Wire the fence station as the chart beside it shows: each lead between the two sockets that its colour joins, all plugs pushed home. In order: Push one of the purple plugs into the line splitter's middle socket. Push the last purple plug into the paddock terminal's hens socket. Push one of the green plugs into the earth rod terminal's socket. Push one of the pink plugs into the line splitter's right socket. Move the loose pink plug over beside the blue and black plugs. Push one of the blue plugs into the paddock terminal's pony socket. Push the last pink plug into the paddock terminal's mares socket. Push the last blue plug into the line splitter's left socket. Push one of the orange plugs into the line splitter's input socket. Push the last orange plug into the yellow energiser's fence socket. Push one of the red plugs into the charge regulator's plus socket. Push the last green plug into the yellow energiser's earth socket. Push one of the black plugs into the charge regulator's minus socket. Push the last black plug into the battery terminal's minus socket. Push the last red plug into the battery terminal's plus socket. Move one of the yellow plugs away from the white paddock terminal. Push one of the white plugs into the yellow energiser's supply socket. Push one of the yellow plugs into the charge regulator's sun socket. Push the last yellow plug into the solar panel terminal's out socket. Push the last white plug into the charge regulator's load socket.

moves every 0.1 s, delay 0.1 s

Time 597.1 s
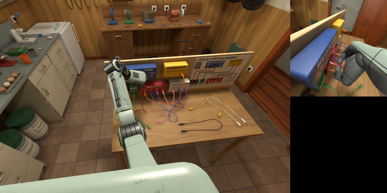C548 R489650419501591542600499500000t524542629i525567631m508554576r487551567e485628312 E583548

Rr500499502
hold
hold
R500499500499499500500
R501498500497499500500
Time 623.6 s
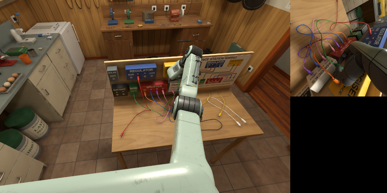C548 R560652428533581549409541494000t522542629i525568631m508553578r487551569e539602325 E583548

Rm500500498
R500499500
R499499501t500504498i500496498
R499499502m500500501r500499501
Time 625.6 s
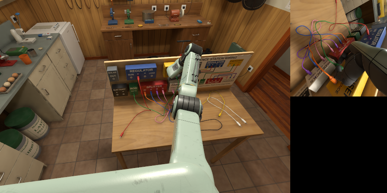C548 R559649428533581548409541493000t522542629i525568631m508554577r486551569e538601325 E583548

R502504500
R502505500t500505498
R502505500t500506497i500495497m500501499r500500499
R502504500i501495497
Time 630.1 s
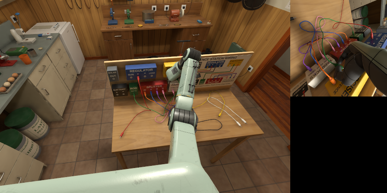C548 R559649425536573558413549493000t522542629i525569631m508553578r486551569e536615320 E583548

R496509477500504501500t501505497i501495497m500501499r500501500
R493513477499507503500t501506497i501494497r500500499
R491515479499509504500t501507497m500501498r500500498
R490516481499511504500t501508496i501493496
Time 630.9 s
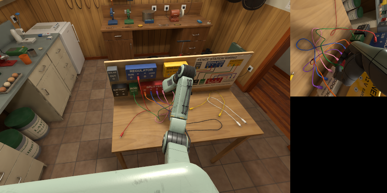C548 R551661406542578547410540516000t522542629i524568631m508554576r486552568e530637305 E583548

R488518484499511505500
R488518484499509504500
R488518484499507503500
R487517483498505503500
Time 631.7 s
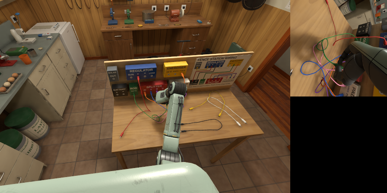C548 R539678391541584535410531532000t522542629i524568631m508554576r486552568e523651290 E583548

R487516481499499503500m500499502r500499501
R486515481499500504500t500504498
R486514482498500504500m500499502r500500502
R486515482498499504500
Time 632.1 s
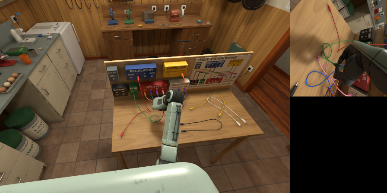C548 R533685382536587534409526531000t522542629i525568631m508553577r486551569e521656282 E583548

R486515482498499504500
R486514482498499504500
R485515483498499505500
R485516483498499505500
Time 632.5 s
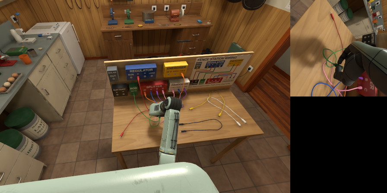C548 R526691374531590532407521529000t522542629i525568631m508553579r486551570e519660275 E583548

R485515484498499505500
R483514486498499506500
R482515487497499506500
R481514490496497506500
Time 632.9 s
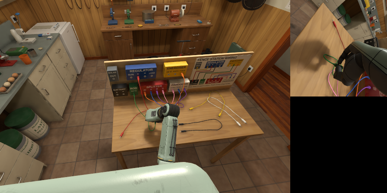C548 R518698368523593530405514527000t522542629i525568631m508553579r486551570e517663268 E583548

R480513493495495506500
R482509496493493506500
R484507497492491505500
R486505498492490504500t501505498
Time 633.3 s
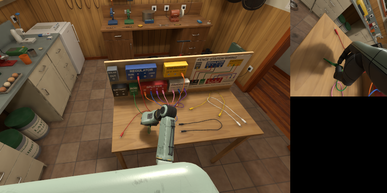C548 R509703365512597523402508518000t522542629i525568631m508553579r486551570e516663269 E583548

R488504499492490504500
R488504499492490504500
R488504499492489503500m500501499r500500499
R489504499492489503500t501506497i501495497m500501498r500500498
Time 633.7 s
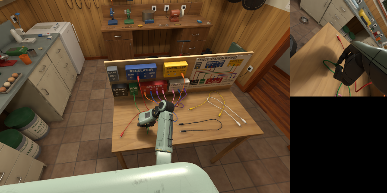C548 R503706364504599513400504501000t522542629i525568631m508553579r486551570e517659277 E583548

R489505499493490503500t501507497i501494497
R489506499494492502500t501508496i501493496m500500498
R489507498495493502500
R489509498497495501500t501507497i501494497
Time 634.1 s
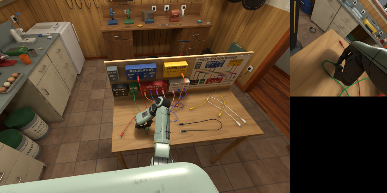C548 R498708363499600503401499486000t522542629i525568631m508554576r486551568e516655285 E583548

R491510499t501508496i501493496r500501499
R494509499i501494497
R496508499t501505498i501496498
R498506500t501504498m500500501r500499501
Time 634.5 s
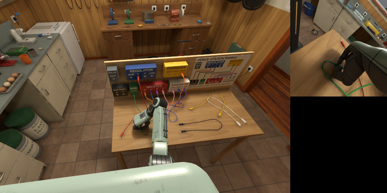C548 R495713362498600501401499483000t522542629i524568631m508554576r486552567e515654287 E583548

R499503500m500500502r500499502
Ri500497498
hold
hold
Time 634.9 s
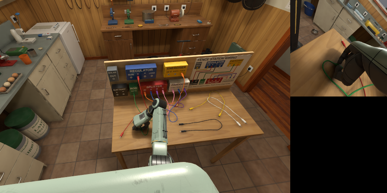C548 R494714362498600501401499483000t522542629i524568631m508554578r486551569e514654287 E583548

hold
Rt500502499i500498499
Rt500501500i500499500
Rt500499500i500501500
hold
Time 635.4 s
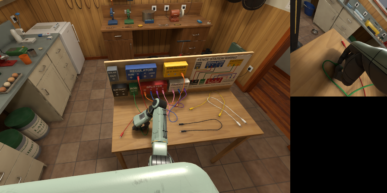C548 R494714362498600501401498483000t522542629i524569631m508554578r486551569e514654287 E583548

Rt500498500i500502500
Rt500497500i499503500m500500501r500500501
Rt500495500i499506500m500499504r500499503
R500500500t500494500i499507500m500499507r500499506
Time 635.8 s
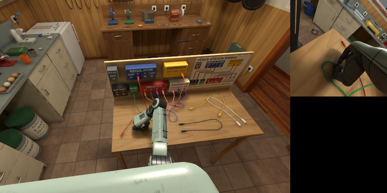C548 R494714362498600501401498484003t522540629i524571631m508554578r486551569e514654287 E583548

Rm500500507r500499506
Rm500500506r500499506
Rm500500505r500498504
Rr500499503
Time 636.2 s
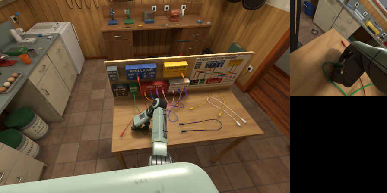C548 R494714363498600501401498484011t522535629i523578631m508553586r486550577e514654287 E583548

hold
hold
hold
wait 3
R500497500
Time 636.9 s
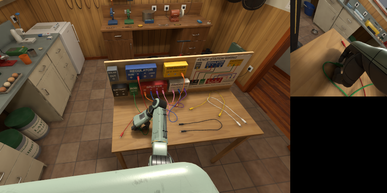C548 R494714363498600501401498484012t522534629i523578631m508553589r486549579e514654287 E583548

R500493500
R500488500
R500484500500501501500
R501484502498506501500
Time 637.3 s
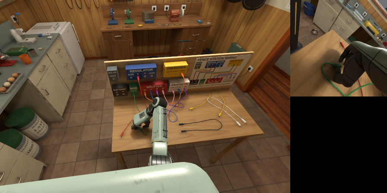C548 R494710363498600501401498484012t522534629i523578631m508553589r486549579e515654287 E583548

R502488503496512501500
R502492504495515502500
R502495504495516502500
R503497505496516501500
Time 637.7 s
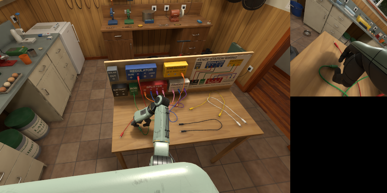C548 R494705363496600496400496502012t522534629i523578631m508553589r486549579e516654286 E583548

R503498504496516501500
R503498504496516502500
R502498504496516502500
R503499504495516502500
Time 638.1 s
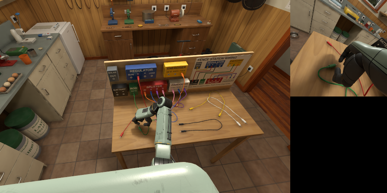C548 R495704365491599491404494527012t522534629i523578631m508553589r486549579e517655284 E583548

R503499504495516502500
R503499504496516501500
R503499504496516501500
R502500503496516502500
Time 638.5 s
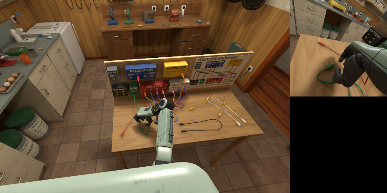C548 R496703366486598486414495550012t522534629i523578631m508553589r486549579e517657282 E583548

R502500504496516502500
R502500504496515501500
R502500503497513501500
R502500502498510501500
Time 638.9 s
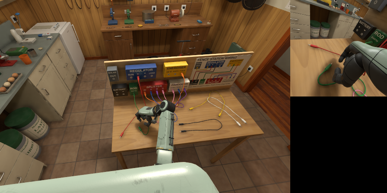C548 R496703368480597484428497570012t522534629i523578631m508553589r486549579e517658279 E583548

R502499502498508501500
R501500501498505500500
R500501501499503500500
hold
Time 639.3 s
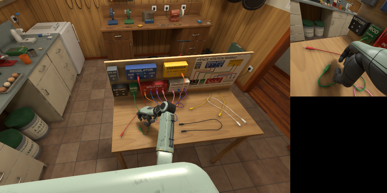C548 R496703369477596483436498577012t522534629i523578631m508553589r486549579e517659277 E583548

hold
hold
R500500499500502500500
R500500498500504500500
R500501498501506500500
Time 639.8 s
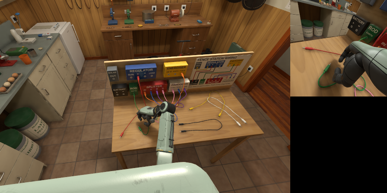C548 R496703369477596483438498578012t522534629i523578631m508553589r486549579e517659276 E583548

R499501498501509501500
R499501497500512501500
R499502496500515501500
R499502496501516502500
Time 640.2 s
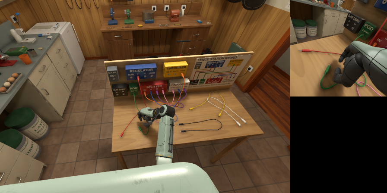C548 R495703368474596487449498586012t522534629i523578631m508553589r486549579e516662271 E583548

R499502496501517502500
R499502496500517502500
R498502496500517502500
R498502497501517501500
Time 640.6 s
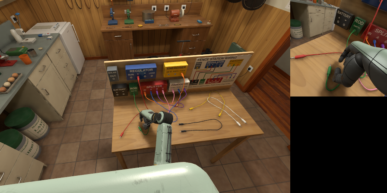C548 R494704367469595495472496596012t522534629i523578631m508553589r486549579e514665261 E583548

R498502497501517501500
R498501496500517502500
R499502495500517502500
R499502496501517501500
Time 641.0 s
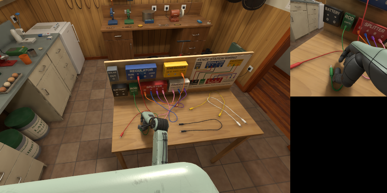C548 R493705366466594504499495600012t522534629i523578631m508553589r486549579e512667252 E583548

R498502497501517501500
R497502496500517502500
R498502496500517502500
R498503496500517501500
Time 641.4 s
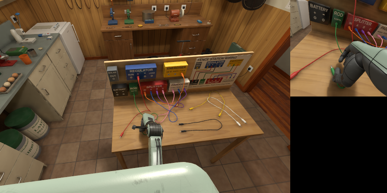C548 R492706366466593514525495597012t522534629i523578631m508553589r486549579e510668245 E583548

R498502496500517501500
R498502496501517502500
R498502497501517502500
R497502497500517501500
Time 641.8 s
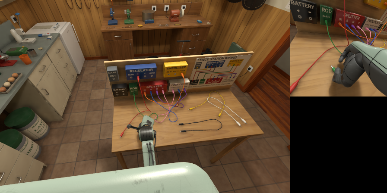C548 R491706365468592523550495587012t522534629i523578631m508553589r486549579e509669240 E583548

R497502497500517501500
R498502496500517502500
R498502496500517502500
R497502497500515501500
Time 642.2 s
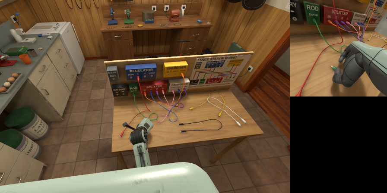C548 R490707364473591531571497570012t522534629i523578631m508553589r486549579e509669240 E583548

R497502497500513501500
R498501498500511501500
R499501499500509501500
R499501499500506501500
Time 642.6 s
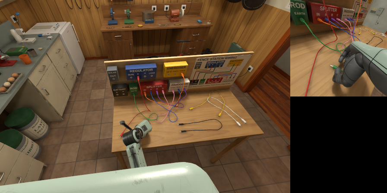C548 R489708364479590537584498554012t522534629i523578631m508553589r486549579e507669242 E583548

R499500499500503500500
hold
hold
hold
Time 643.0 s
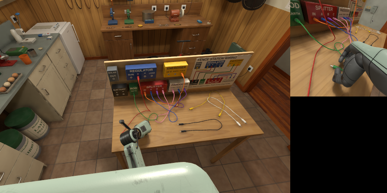C548 R489708364481590538587498549012t522534629i523578631m508553589r486549579e507669243 E583548

R501502500
R501504500499500500500
R501508500
R502511500499500500500
R502513500
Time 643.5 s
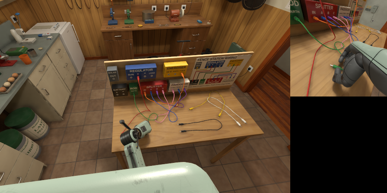C548 R489710364481591538587498549012t522534629i523578631m508553589r486549579e507669243 E583548

R502512500499500500500
R502509500
R501505500
hold
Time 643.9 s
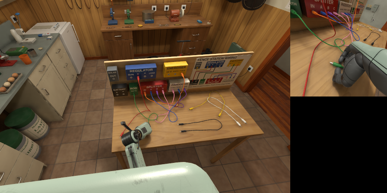C548 R490715364481591536587499549012t522534629i523578631m508553589r486549579e507669243 E583548

hold
Rt500503500i501496500
Rt500505500i501495500
Ri501495500
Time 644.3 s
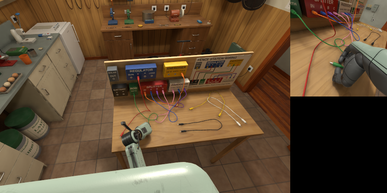C548 R490715364480591536587499549009t523536628i524576631m508553589r486549579e507669243 E583548

Ri500495500
Ri500495500
Rt499502500i500495500
Rt499502500i500495500
